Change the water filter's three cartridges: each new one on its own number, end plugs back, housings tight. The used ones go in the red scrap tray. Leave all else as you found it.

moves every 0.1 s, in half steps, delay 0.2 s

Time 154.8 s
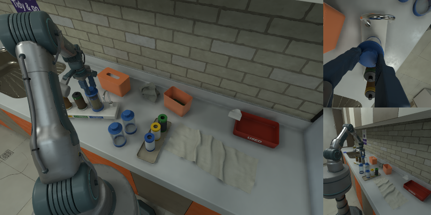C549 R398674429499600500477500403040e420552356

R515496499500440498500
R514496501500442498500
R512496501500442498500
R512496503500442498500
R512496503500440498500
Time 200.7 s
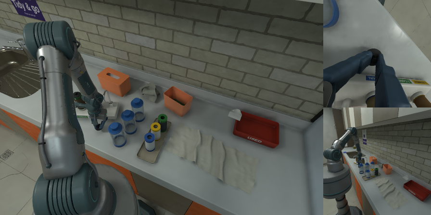C549 R406714397481598501402481503014e425561365

hold
R501502496
R501508496
hold
hold
hold
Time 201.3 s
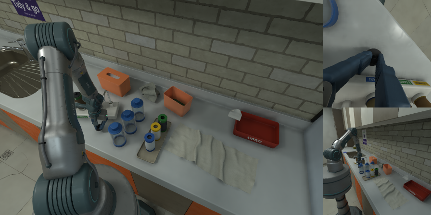C549 R406715397481598500402481503014e425562366

hold
hold
R500502498
R500504498
hold
hold
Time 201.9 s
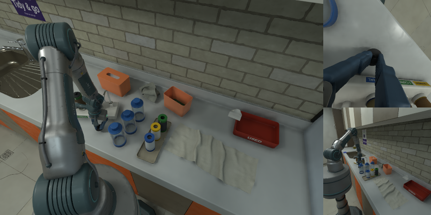C549 R406716397481598500402481503014e425562366

hold
R500500498
R500504498
hold
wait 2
R501500496
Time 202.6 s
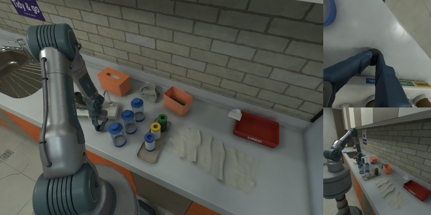C549 R406717398481598500402481503014e425563367

R501504496
hold
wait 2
R499500496
R498502498
R500502498
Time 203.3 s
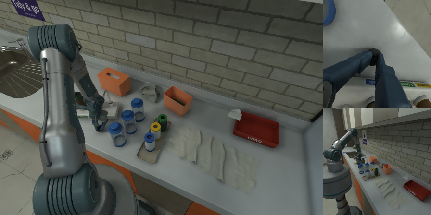C549 R406718398481598500402481503014e425564367

hold
R501498496
hold
hold
hold
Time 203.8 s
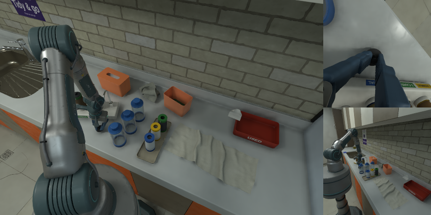C549 R406718398481598501402481503014e425565368

R501500496
R501504496
hold
hold
hold
R501500496
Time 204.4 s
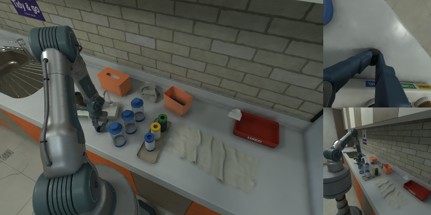C549 R406719398481598500402481503014e424565368

R501504496
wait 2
R501500496
R501498496500500500514
hold
R501496496
R501498496500500500492
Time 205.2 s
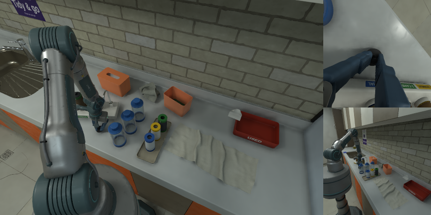C549 R406719398481598501402481503018e424565368

hold
hold
R500496498502500500490
hold
R501496496500500500508
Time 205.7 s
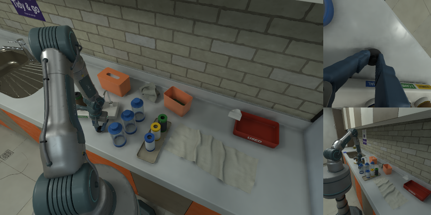C549 R406719397481598500402481503020e424565368

R499496496
R498494498500500500510
R497492497
R497490497
R497492495
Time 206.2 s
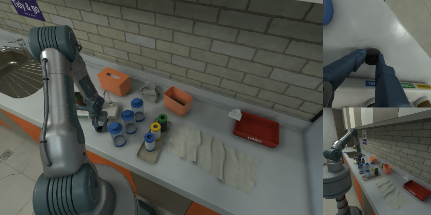C549 R406719397481598501402481503027e424565368

hold
hold
hold
R500490498
R500478498
R500460498
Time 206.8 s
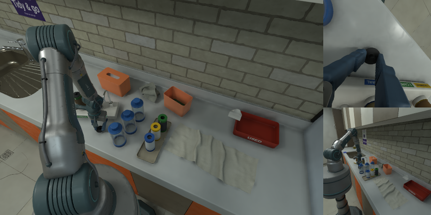C549 R405718397481598501402481503028e424564367

R501446496
R500428500
R498414502
R486406516
R473406529
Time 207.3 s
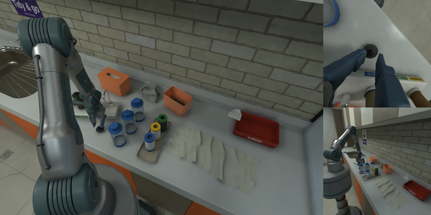C549 R405707398481598501402481503028e425556361

R460414545
R452422551
R449426557
R446428560
R441438565
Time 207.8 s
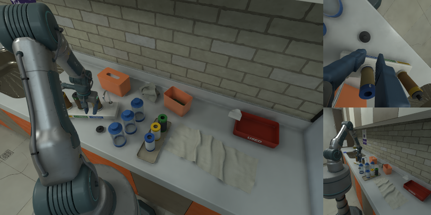C549 R398686406481598501402481503028e424545351

R434454568
R429474573
R429490573
R435504566
R448512554502500502503
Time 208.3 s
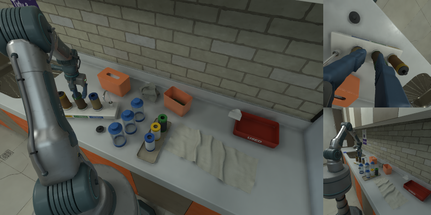C549 R382673423482598500402482503028e418549353

R467526532502500502503
R487536512502500502503
R498534498502500500496
R501524496
hold
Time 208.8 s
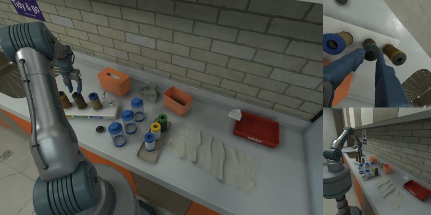C549 R371678435481598500402481503031e412561361

R501502496
hold
hold
hold
R500498498
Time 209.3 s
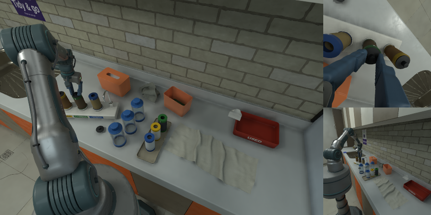C549 R371681435481598500402481503026e411562362

hold
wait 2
R503500497
R505504495500500500503
R505506495
R505504495502500500497
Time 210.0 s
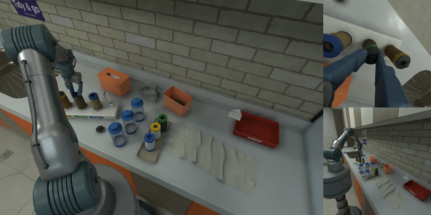C549 R371682435481598500402481503026e411562362

hold
hold
R500500498
R500500498500500502494
hold
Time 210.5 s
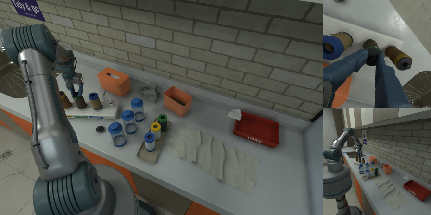C549 R372683435481598501402481503024e412562362

hold
hold
R501500496500500498496
hold
R501500496500500500494
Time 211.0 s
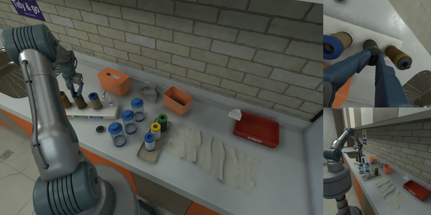C549 R372683435481598501402481503015e412563362

hold
hold
hold
R501500496500500500490
hold
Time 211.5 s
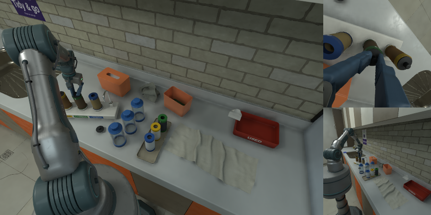C549 R372683435481598501402481503015e412563362

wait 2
R500492498
R500484498
R498476498
R499470494
R500462492
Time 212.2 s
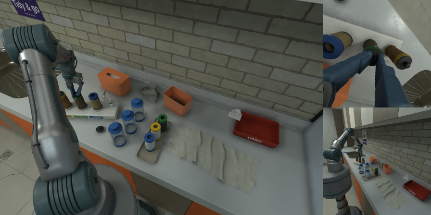C549 R372682435481598501402481504014e412562362

R501456488
R499462465
R497476438
R497488409
R497494397
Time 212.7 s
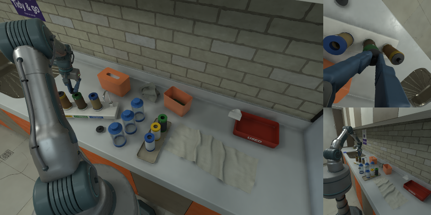C549 R372674433481598501402480503014e413556358

R510508398
R522526408
R539552433
R550570458
R558582476
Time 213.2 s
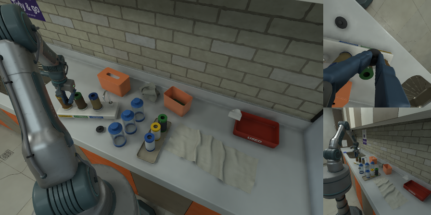C549 R373675410480598501402480503014e414545347

R557584482
R549588482
R536588485500500498500
R520582492
R509574496
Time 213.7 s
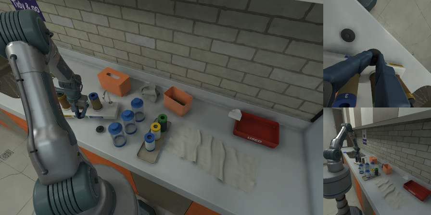C549 R386695403480598500402480504014e416551355

R503562495
R503552495
R501538494
R501526496
R500514498
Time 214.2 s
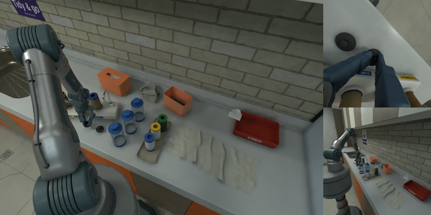C549 R388714402481598500402481503014e414564364

R501508496
R501506496
R501506496
R500504498
hold
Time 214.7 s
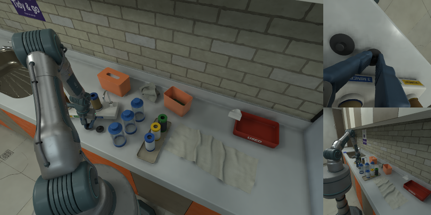C549 R388719402481598500402481503014e413567366

hold
hold
R500496498500500500514
hold
R501496496502500500506
R501498496
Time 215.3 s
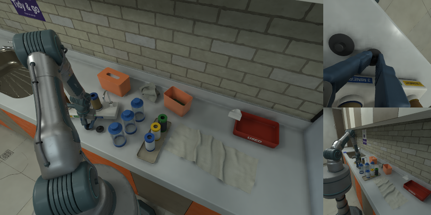C549 R388719402481598500402481503023e413568366

hold
R500496498500500500500
R501496496500500500506
R498496498
R498496498500500500506
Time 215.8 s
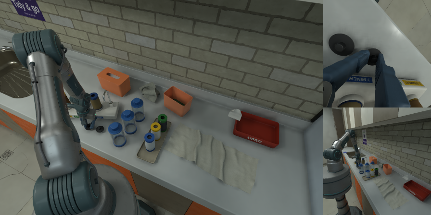C549 R388719402481598501402481503020e413568366

R497492497
R497490497
R497490497
hold
hold
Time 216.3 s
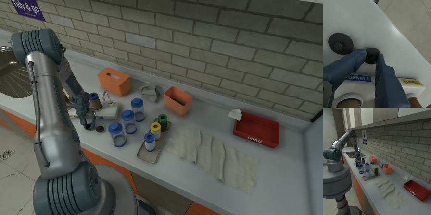C549 R388718402481598501402481503028e413567366

hold
R503488497
R503476497
R501458496
R499444494
R497424497
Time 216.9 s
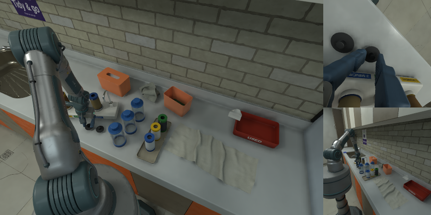C549 R388715402481598501402481503028e413565365

R491410502
R478404516
R463408529
R448416542
R438422550
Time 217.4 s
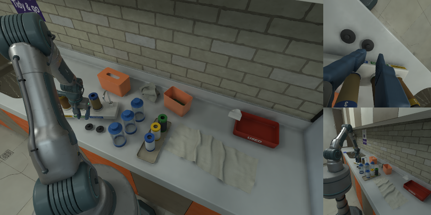C549 R385695404481598501402481503028e415552355

R433424553
R431426553
R429442556
R423462563
R420482567
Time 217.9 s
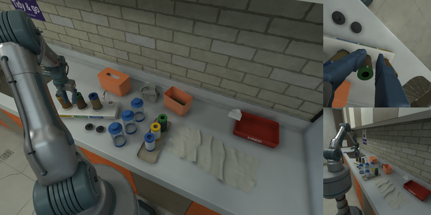C549 R370678416482598501402482503028e411550351

R419492564
R429502556
R441510547502500502503
R465524529
R485536511502500502495
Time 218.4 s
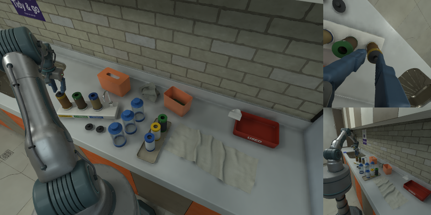C549 R349674433482598500402482504028e402563358

R498536500
R501526496
R501512496502500500505
R501504496500500500514
R501498496
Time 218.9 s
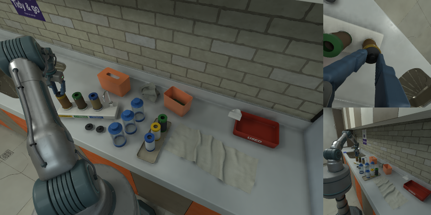C549 R346681436481598500402481503026e399571362

hold
hold
R501496496502500500503
hold
R501496496500500500488
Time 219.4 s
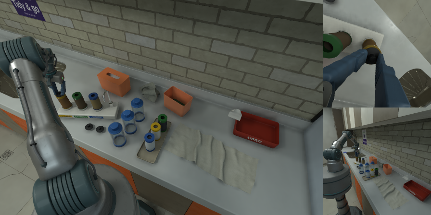C549 R346682436481598500402481503026e399572362

hold
hold
hold
R503500497
R505502497
R507504497
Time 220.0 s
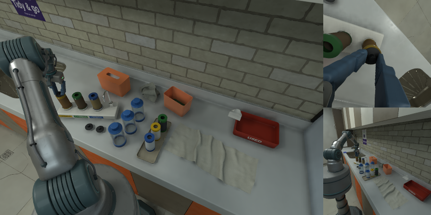C549 R346682436481598500402481503026e399572362

R507502497500500500503
hold
R503500497500500500491
R501502496
hold
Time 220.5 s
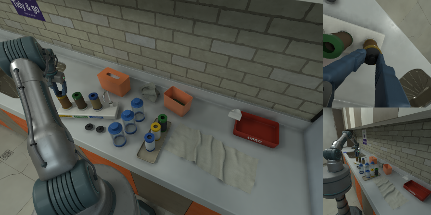C549 R347682436481598500402481503029e399572363

hold
R501500496500500500496
hold
R501500496500500500494
hold
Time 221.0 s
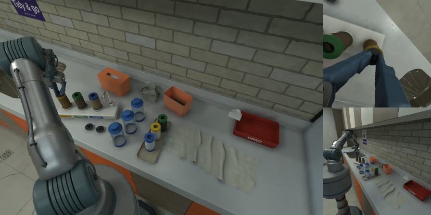C549 R347683436481598500402481503015e399572363

hold
R501500496500500500490
hold
hold
hold
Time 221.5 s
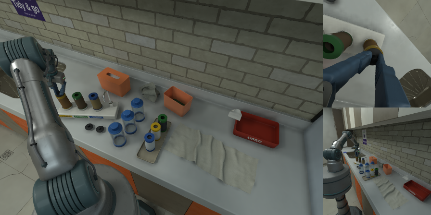C549 R347683436481598500402481503014e399572363

R501492496
R501482496
R501472496
R501466494
R501460494
R501454488
R501462459
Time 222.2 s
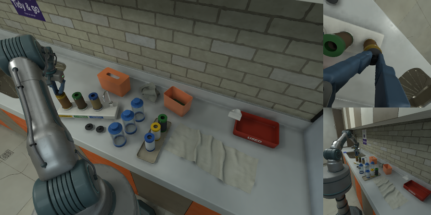C549 R347679436481598500402481503014e400570362

R499476428
R495490401
R496498393500500498500
R511514400
R533532415
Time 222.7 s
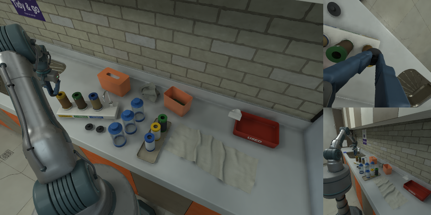C549 R347672424480598501402480503014e400558354

R555554444
R570566470
R576576488
R573578491
R565580491
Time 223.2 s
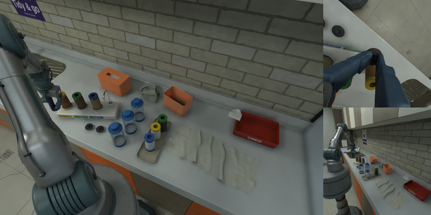C549 R356682407481598501402481503014e403551348

R553582491
R532580495
R514576493
R501566494
R499556496
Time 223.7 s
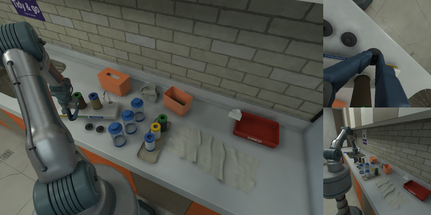C549 R369701406481598500402481503014e405560358

R498540498
R500528498
R500514498
R501510496
R499506496
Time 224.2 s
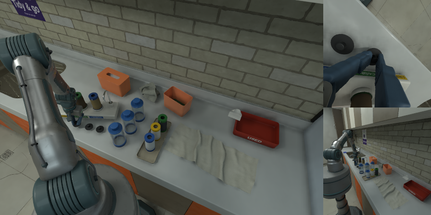C549 R370716405481598500402481504014e403570363

R501508496
R500504498
hold
hold
hold
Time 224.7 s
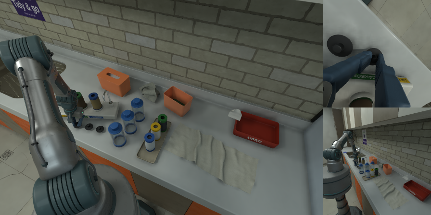C549 R370719405481598501402481504014e402572364

hold
R501496496500500500514
R500496498
hold
R500498498500500500492
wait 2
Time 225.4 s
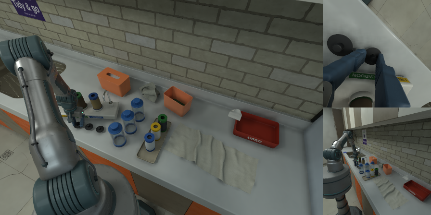C549 R370719405481598501402481503028e402572364

hold
hold
R500496498500500500506
hold
R498494498502500500508
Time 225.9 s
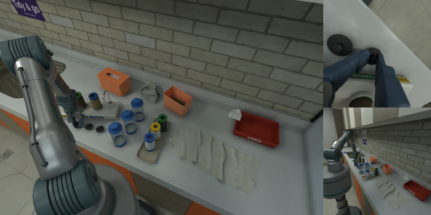C549 R370719406481598500402481503020e402572364

R497492497
R495490497
R497492497
hold
hold
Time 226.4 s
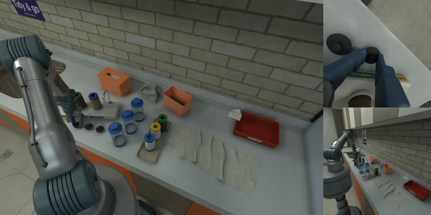C549 R369718406481598501402481503028e402571364

R500488498500498500504
R503480497498494498503
R503464497499488496500
R501452496501482494507
R497436495502476492500
R493428492504472491510
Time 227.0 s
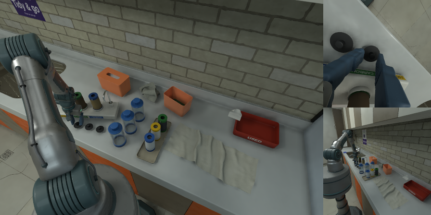C549 R369714406483599500401483499032e402569362

R489426494506468489500
R485430493508466490507
R483432492510464492500
R481434492511464494506
R480436496513464497500
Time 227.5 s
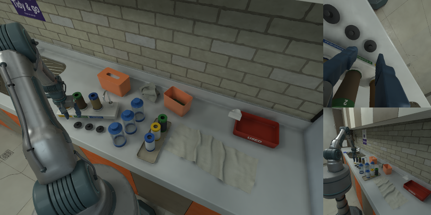C549 R367698405490600501404491474046e402558354

R480442500516468499504
R478456510522476505500
R473470519527484510503
R474486527528492514500
R475494529527498516500
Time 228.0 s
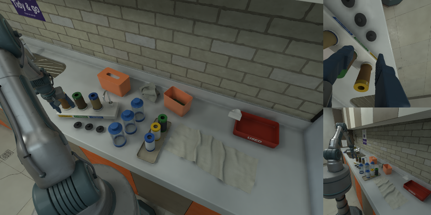C549 R362684405490599512415498447056e402548344

R479500530527500518500
R479502530527500518503
R479506530527500518500
R480504528527500518500
R480504526525500518500
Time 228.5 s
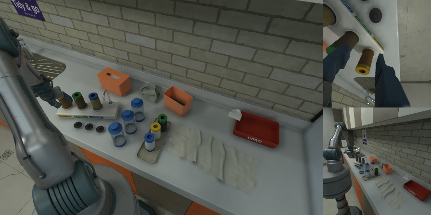C549 R355683413477591534417500444062e402547343

R480502526525500518504
R482504527525502518500
R482504525525500516500
R483504523523500515500
R486502519520500512500
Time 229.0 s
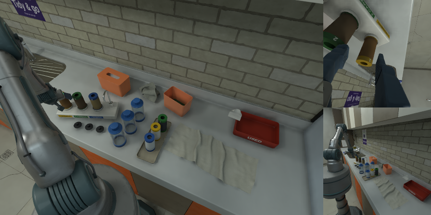C549 R350685421465578552417500444066e399552347

R491500514514500509500
R494498507511500506505
hold
R498498498
hold
